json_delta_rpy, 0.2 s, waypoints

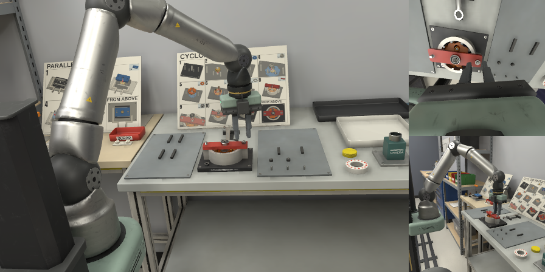R 421 -334 85, 0 0 -100, 23 -97 0, 23. Base. Camera -603 -403 518, 91 16 -39, 14 -99 -10

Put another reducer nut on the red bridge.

{"arm": {"position": {"x": -4.5, "y": 11.0, "z": 18.8}, "rotation": {"roll": 0.0, "pitch": 0.0, "yaw": 13.2}}, "base": {"forward": 0.0, "left": 0.1, "turn_left": 0.0}}
